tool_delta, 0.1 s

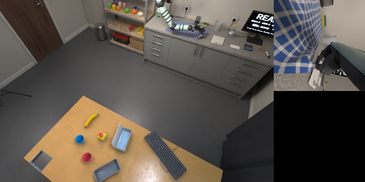R 1015 1300 2048, 62 67 -41, 55 0 83, 0, tips 14 40 123, 21 53 124, 5 45 62, -12 43 56, -28 40 51. Base. Camera 1442, 0 80 59, 100 0 0

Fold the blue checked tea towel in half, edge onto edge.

R496509458500483500500t503516494i499486493m500500500r500500500l500500500 B500500500
